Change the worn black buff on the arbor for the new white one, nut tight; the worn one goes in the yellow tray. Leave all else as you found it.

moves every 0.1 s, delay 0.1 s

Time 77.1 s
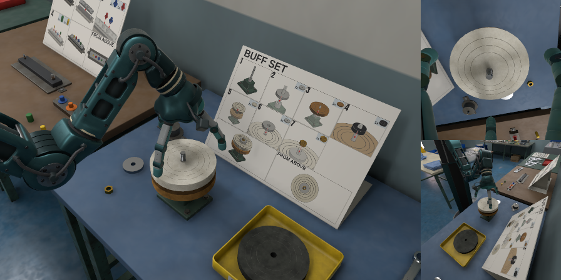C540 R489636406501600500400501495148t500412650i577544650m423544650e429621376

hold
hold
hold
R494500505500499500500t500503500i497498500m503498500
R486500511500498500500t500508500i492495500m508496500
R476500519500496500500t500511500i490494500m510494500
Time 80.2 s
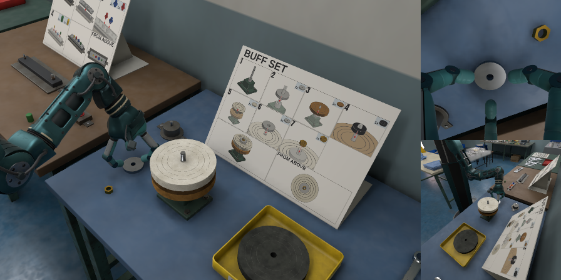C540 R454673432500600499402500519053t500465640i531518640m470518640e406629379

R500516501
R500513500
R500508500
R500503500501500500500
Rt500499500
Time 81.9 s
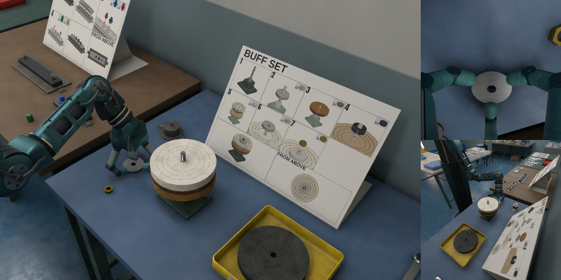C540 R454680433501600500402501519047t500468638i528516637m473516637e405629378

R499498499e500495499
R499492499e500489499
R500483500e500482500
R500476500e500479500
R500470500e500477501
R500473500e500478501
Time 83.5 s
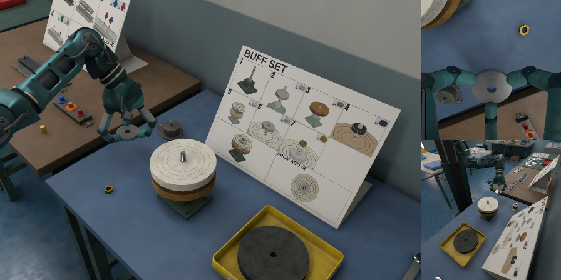C540 R454650433500600500402500519047t500468638i528516638m473516638e405600378

R500479500e500478500
R500482500e500478500
R500488500e500483499
hold
hold
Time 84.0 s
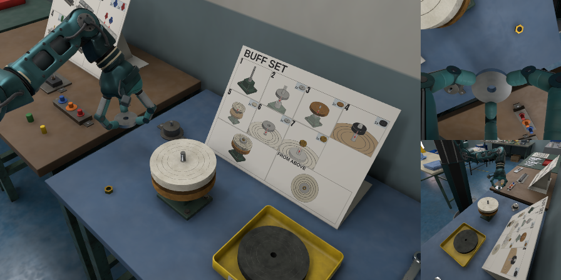C540 R454641433500600500402500519047t500468638i528516638m473516638e405590378

hold
hold
R500498500
R501493499m514493494
R505488496m514493494
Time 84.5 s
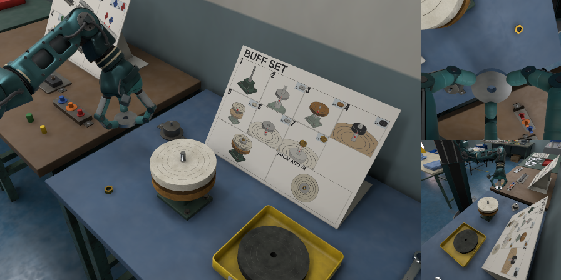C540 R454641433500600500402500519047t500468638i528516638m473516638e405589378

R517489487m514493494
R529494477m514493493
R539499469m514493493
R543499466m514493493
R545499466m514493493
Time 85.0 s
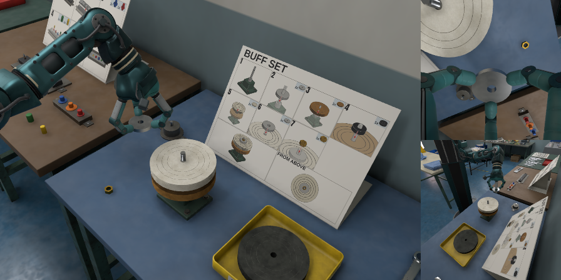C540 R467638423500600500402500519047t500468638i528516638m473516638e409590375

R544499466m514493493
R540500469m515494493
R534501474m515494493
R524503482m515494493
R514506488m515494493
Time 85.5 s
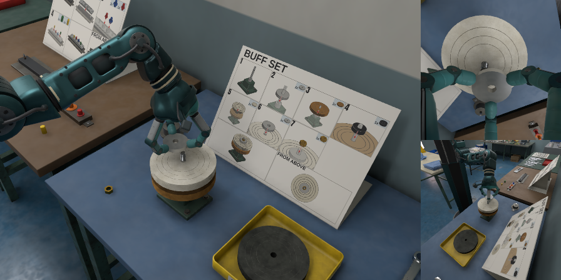C540 R487638408500600500402500519047t500468638i528516638m473516638e418588371

R506504494m515494493
Rm515494493
Rm515494493
Rm515494493
Rm515494493
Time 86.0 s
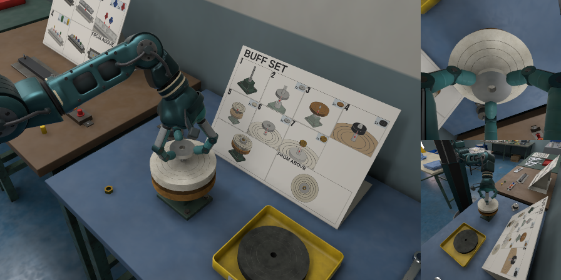C540 R490640406500600500402500519047t500468638i528516638m473516638e419588370

Rm515494493
R501500500m515494493
R502501500i485492494m515494493
R502503500i485492494m515494493
R501504500i485492494m515494493
R500505500i485492493m515494493
R500505500i485492493m515494493
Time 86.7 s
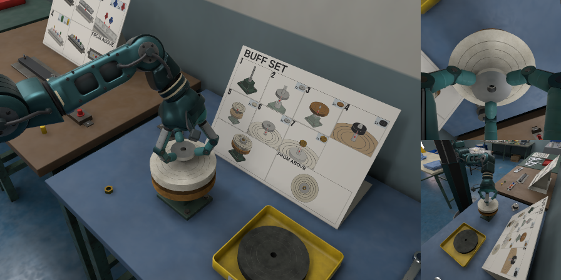C540 R491641406500600500402500519047t500468638i528516638m473516638e420587371

R500506500i485492493m515494493
R500506500i485492493m515494493
R500505500i485492493m515494493
R500505500i485492493m515494493
R500505500i485492493m515494493
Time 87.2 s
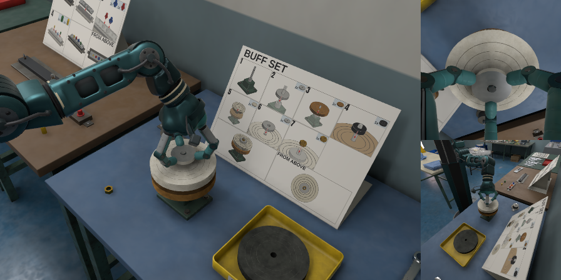C540 R491644406500600500402500519047t500468639i528516638m473516638e420588370

R500505500i485492493m515494493
R500505500i485492493m515495493
R500505500i485492493m515495493
Ri485492493m515495493
Ri485492493m515495493
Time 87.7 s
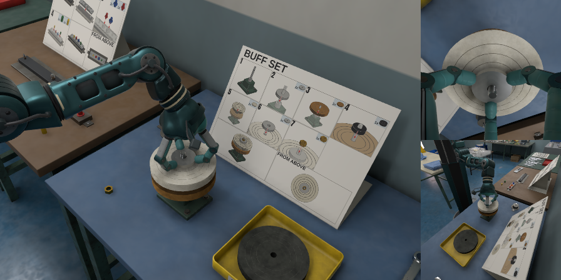C540 R491647406500600500402500519047t500468638i528516638m473516638e420587371

Ri485492493m515495493
Rm515495493
R500500500t500507497i489494495m511496495
R500499500t500502499i496498499m503499499
R500497500t500499501i500500501m500500501
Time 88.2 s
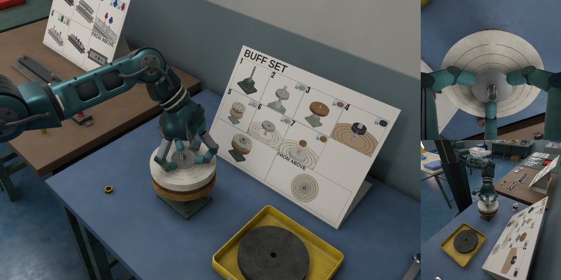C540 R491647406500600500402500519047t500468638i528516638m473516638e420588370

R500493500t500499502i501501503m499501503
R500490500t500498503i501501503m499501503
R500489500t500499503i501501504m498501504
R500491500t500498503i502501503m498501503
R500494500t500498502i502501502m498501502
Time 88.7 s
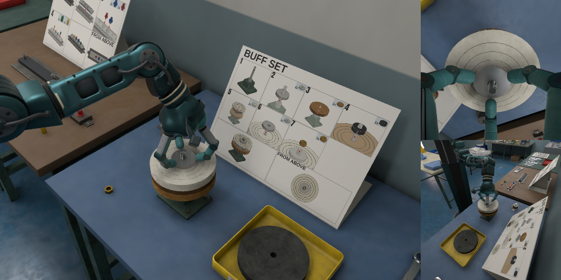C540 R491644406500600500402500519053t500466642i530518642m470517642e420588370

Rm498501501
hold
hold
R500493500t500501498i498499496m502499496
R497486500500499500500t500506493i493496493m507496493
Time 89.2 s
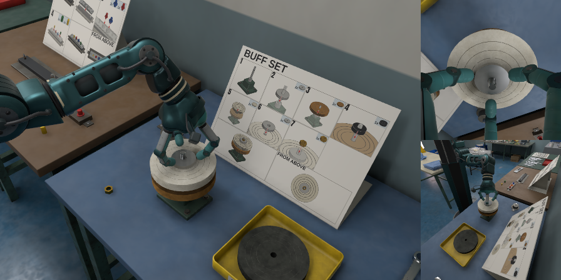C540 R491642406500600500402500519057t500464644i532518644m468518644e420587371

R485485502500496500500t500507495i500500501m501500500
R470489503500492500500t500506497i493496499m507496499
R456495505500489500500t500496502i500500497m500500497
R449498505500487500500t500500498i497498494m501499495
R447500506500486501500t500499498i501500496m499500497
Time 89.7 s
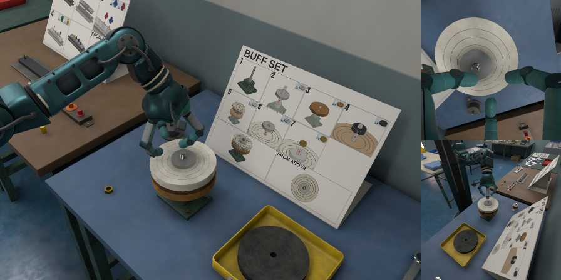C540 R480637407501600500400501510043t500470639i526515640m474515640e412591367

R448501506500485501500t500503497i497498499m503498499
R449505507500485501500t500502499
R450511506500486501500t500502500
R459524505500488501500t500503500
R471538503500491500500t500508497i491495495m509495495
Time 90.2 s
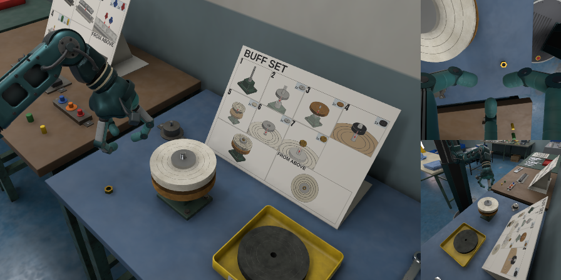C540 R453638410501600500401501484039t500471636i523514637m476514636e395596357

R484548501500495500500t500502500i499500500m500500501
R493551501500497501500i501501501m499501501
R498546500
R500539500
R500529500
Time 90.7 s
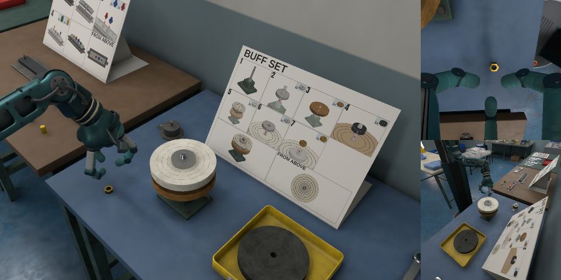C540 R445661410500600499403500474035t500474636i522513636m478513636e391596352

R500520500
R500510499
hold
R500500500
hold
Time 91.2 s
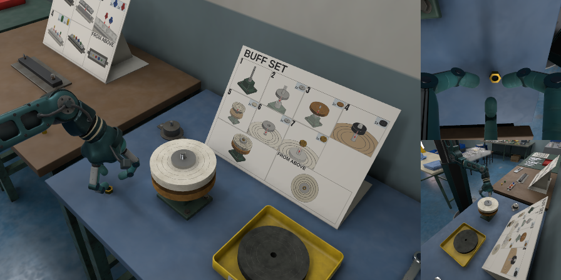C540 R445670410500600500403500475036t500474637i523513637m477513636e392596353

R499501500
R497507500
R495513499
R494518500501499500500
R495519500501498500500
R496517500
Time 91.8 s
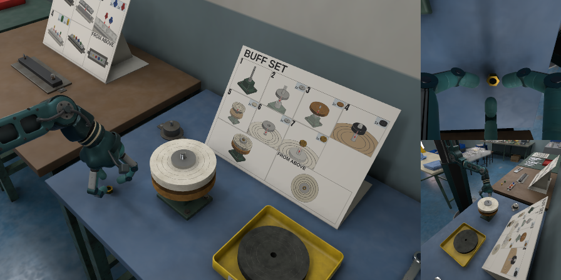C540 R443675410500600500403500474036t500474637i523513637m477513636e392596353

R499513500
R500507500
hold
R500501500
hold
hold
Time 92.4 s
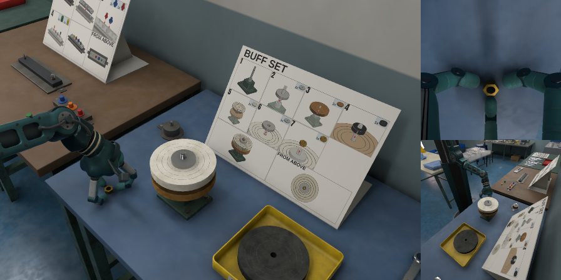C540 R442681410500600500404500473036t500474636i523513636m477513636e393596354

Rt500503500i498499500m502499500
Rt500505500i496498500m504498500
hold
Rt500504500i496498500m504498500
Rt500503500i496498500m504498500
Rt500503500i496498500m504498500
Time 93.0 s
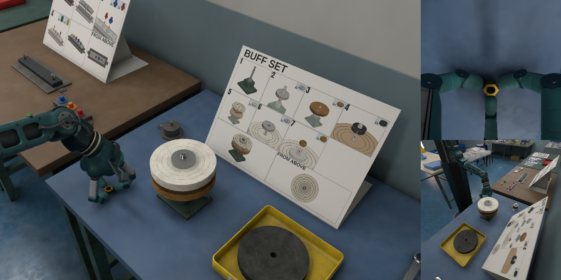C540 R442681410500600500404500473026t500479636i519511636m481511636e393596354

Rt500503500i496498500m504498500
Rt500503500i496498500m504498500
Rt500504500i496498500m504498500
Ri496498500m504498500
Rt500500499i498499498m502499498
Rt500503497i493496495m507496495
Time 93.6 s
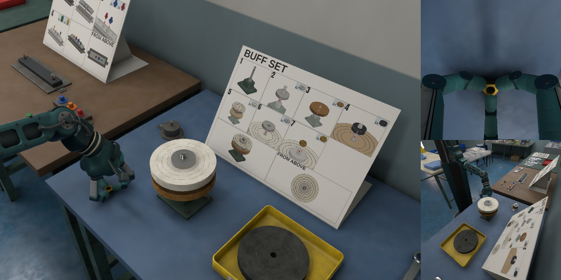C540 R442680410500600501404500473016t500483637i514508637m486508637e393596354

R500500500t500507494i489494491m511494491
R500492500
R500481500
R500468500i490494493
R500458500
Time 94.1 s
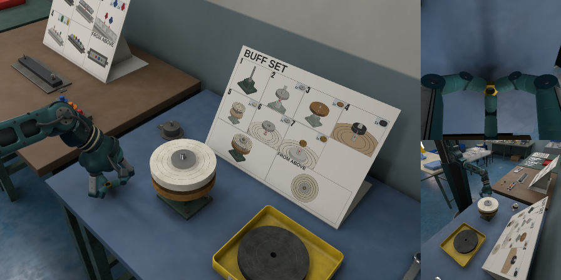C540 R442676410500600501404500473014t500484635i513507635m487508635e392596353

R500452500
R500450500
R504448500
R510449499
R524456497
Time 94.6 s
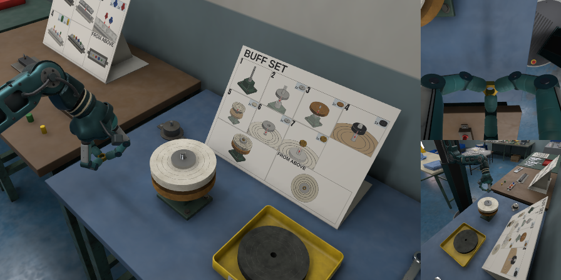C540 R443650410500600501404501473014t500484635i513507635m487508635e390597349

R538466496499501500500
R550481495
R556493494
R559499493
R558500493
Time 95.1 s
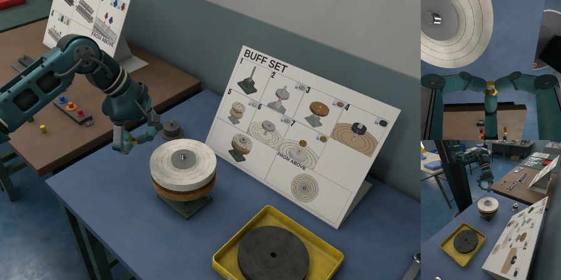C540 R465638408500600500404500474014t500484635i513507635m487508635e399595358

R554500494
R547501494500499499500
R534504496500496499500
R521506498500493499500
R509505500
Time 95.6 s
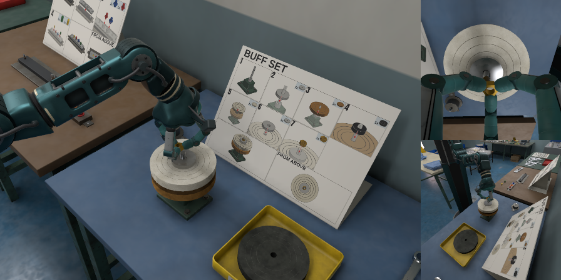C540 R489640405500600500405500470014t500484635i513507635m487508635e416590365

R503502500
R500500500
hold
hold
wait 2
R500502500
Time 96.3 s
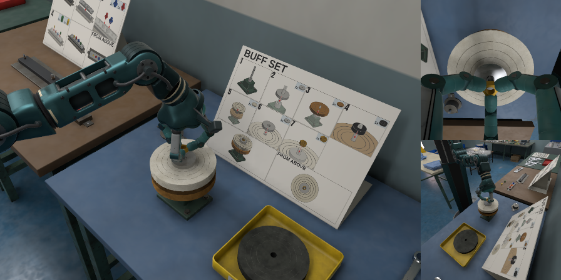C540 R490641405500600500406500467014t500484635i513507635m487508635e417590365

R500504500500499500500
R500505500
R500505500
R500506500
R500500500
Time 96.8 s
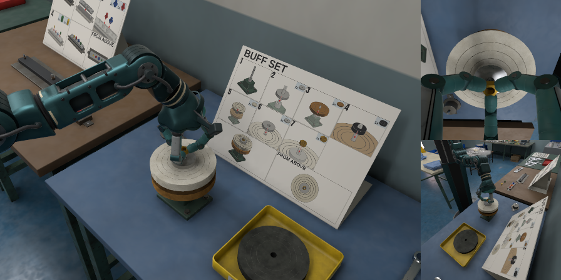C540 R490642406501600500406500466014t500484635i513507635m487508635e417590365

hold
hold
hold
hold
hold
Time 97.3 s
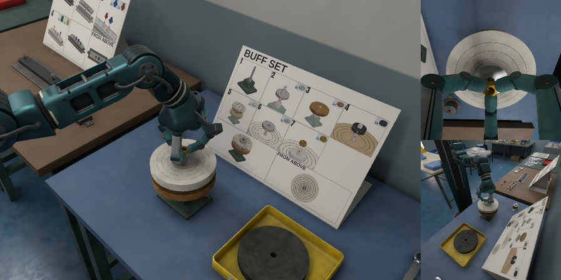C540 R490642406500600500406500466014t500484635i513507635m487508635e417590365

hold
Rt500506497i490493492m510493493
R500501500
hold
R499502499501500500500
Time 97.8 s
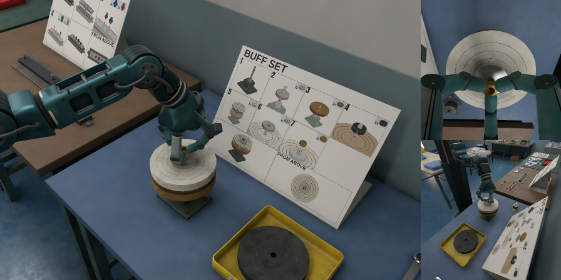C540 R490642406501600500406500466014t500484635i513507635m487508635e417590365

R500504499
R500506499
R500500500
hold
hold
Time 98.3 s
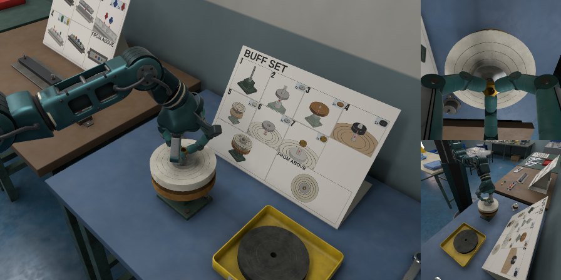C540 R490642405500600501406501466014t500484635i513507635m487507635e417590365

hold
hold
hold
hold
R499500500i491493493m509494494
hold
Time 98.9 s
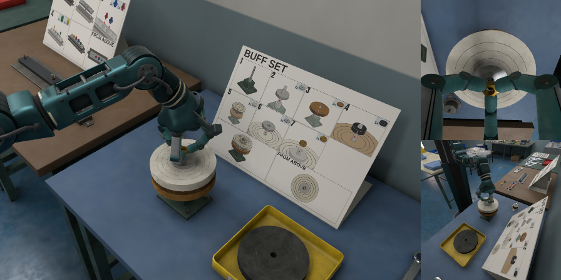C540 R490642405500600501406501466014t500484635i513507635m487507635e417590365

R498501501499500501500
hold
R499503501
R499505501i491493493m509494494
Ri491493493m509493494
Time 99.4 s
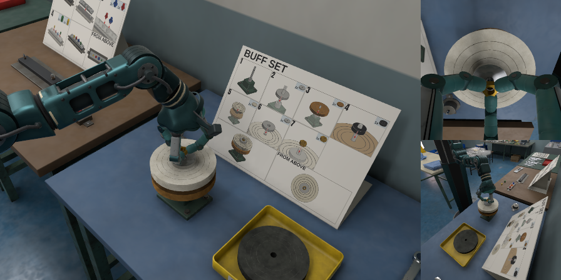C540 R490643406500600500406500466014t500484635i513507635m487507635e417590365

R499502501i491493493m509493494
Ri491493493m509493494
Ri491493493m509493494
R499500500500501500500t500508495i489492491m510493492
R500500500500506500500t500513491i482488484m517489485
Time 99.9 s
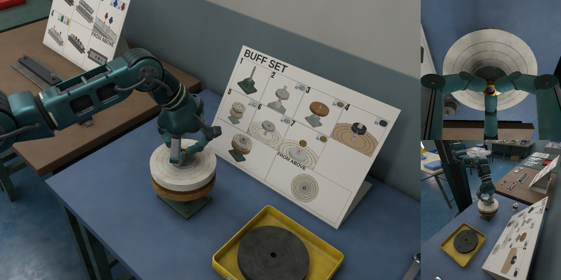C540 R490644406500600500406500466014t500484635i513507635m487507635e417590365

R500501501500513500500t500517487i478486478m521486479
R500501501500529500500i478486478m521486479
R500500501500546500500i478486478m521486480
R500500501499556500500i478486478m521487481
R501500501499559499500i478485478m521487481
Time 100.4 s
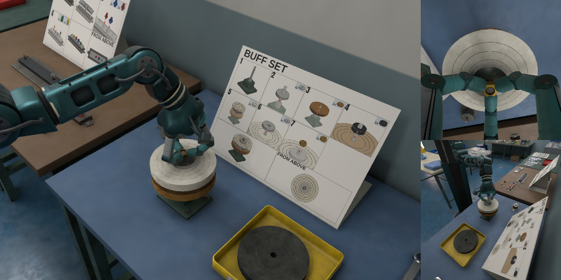C540 R490644406499600500400499505013t500484635i513507635m488507634e418589369

R501500501499559499500i478485478m521487481
R501500501500559499500i478485478m521487481
R501500501500559500500i478485478m521487481
R501500501500559500500i478485478m521487481
R501500501500559500500i478485478m521487481
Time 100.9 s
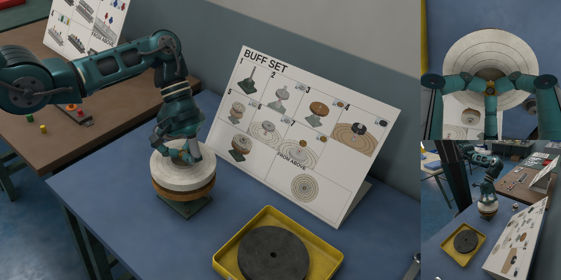C540 R490644406501600501454500589013t500484635i513507635m488507634e430578381

R500500501501559500500i478485478m521487481
R500500500502559499500i478485478m521487481
R500500500503559499500i478485478m521487481
R500500500503559499500i478485478m521487481
R500500500503559500500i478485478m521486481
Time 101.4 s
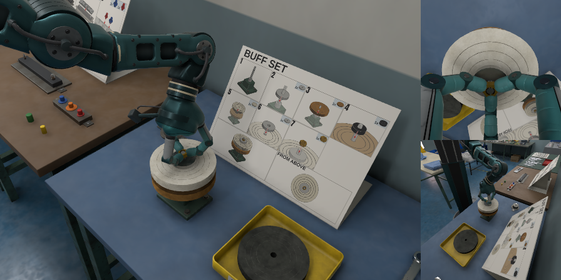C540 R490644406503600502553497585013t500484635i513507635m488507634e447561386

R500500500502559501500i478485478m521486481
R500500500502559503500i478485478m521486481
R500500500501559503500i478485478m521486481
R500500501500558503500i478485478m521486481
R500500501500558502500i478485478m521486481
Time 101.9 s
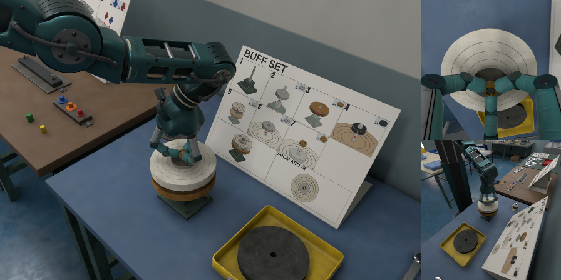C540 R490644406503600501600497496013t500484635i513507635m488507634e451561378

R500501501501558501500i478485478m521486481
R500501501501559500500i478485477m521486480
R500501501501559500500i478485477m521486480
R500501501500559500500i478485477m521486480
R500501501500559500500i478485477m521486480
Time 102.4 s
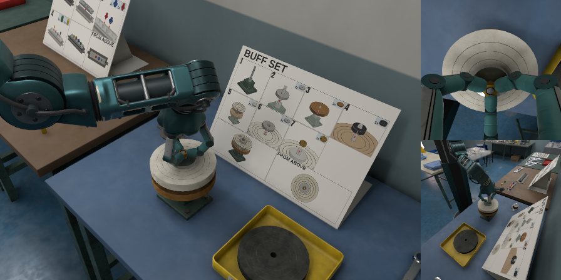C540 R490644405500600500547500412013t500485635i513507635m488507635e437579367

R500501501500559500500i478485477m521486480
R500501501500559499500i478485477m521486480
R500501501499558499500i478485477m521486480
R500501501499556499500i478484477m521486480
R501501501500540499500t500516488i478484477m521486480
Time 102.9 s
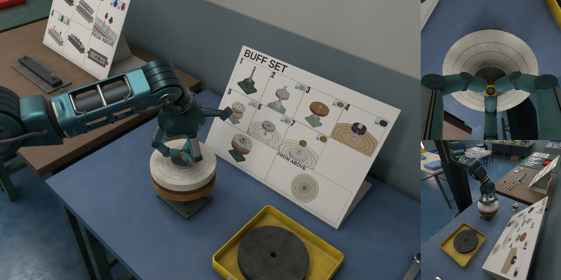C540 R490644406499600500447500415013t500485635i513507635m488507635e421589363

R501501501500518499500i478484477m521486480
R501501501499504499500i478484477m521486480
Ri478484477m521486480
Ri478484477m521486480
R500500501500500500500i478484477m521487480
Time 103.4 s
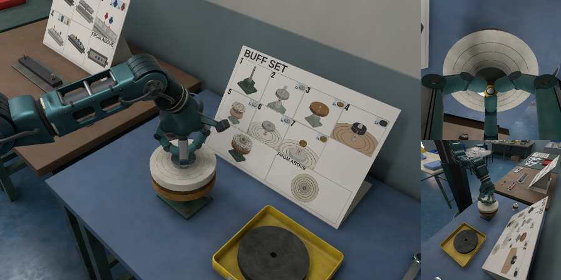C540 R490644406500600501420501440013t500485634i513508635m488507635e418590364

Ri478484477m521487480
Ri478484477m521487480
Ri478484477m521487480
Ri478484477m521487481
R500501501499499500500t500509495i487491490m512492492
Rt500501500i499500500m501500500
R500501501498498500500t500499500i501500500m499500500
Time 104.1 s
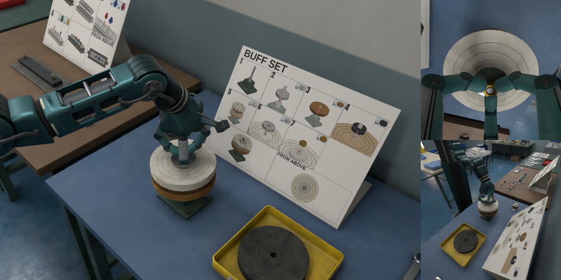C540 R490644406500600501420501440013t500485635i513508635m488507635e418590363

R501501501498497500500t500498500
R501501500499494500500t500498499i501501499m499500499
R501500500500489500500t500497499i502501499m499501499
R500500500500476500500t500495500i504502500m495503500
R500500500499459500500t500496501i505503501m494503501
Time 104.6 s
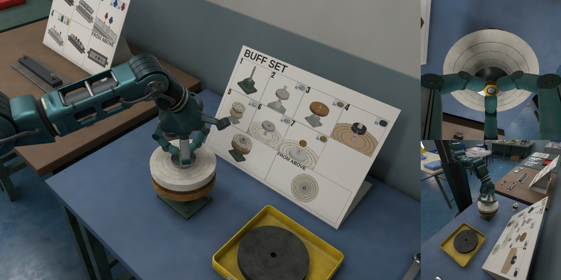C540 R490644406500600500426500433019t500482635i516509635m486508635e418590363

R501500499499447500500t500497502
R501500499500442500500i502501501m498501501
R501500500501441501500i500500501
R501500500501440501500
R501500500500440500500
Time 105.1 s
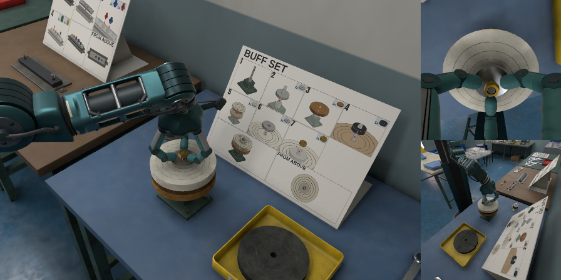C540 R490644406500600499505499400029t500477636i520512636m480511636e429585364

R501500500500440500500
R500499500500441500500
R500499500500441499500
R499499500499441498500
R499499500499441497500
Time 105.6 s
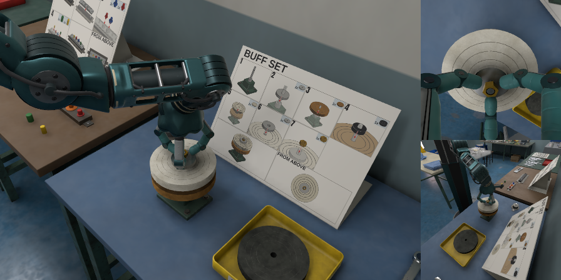C540 R490645406502600501590499456029t500477636i520511637m481511636e446569372

R499498501499440497500
R499499501499440497500
R500499501498440498500
R500500500496441500500
R501500501496440501500
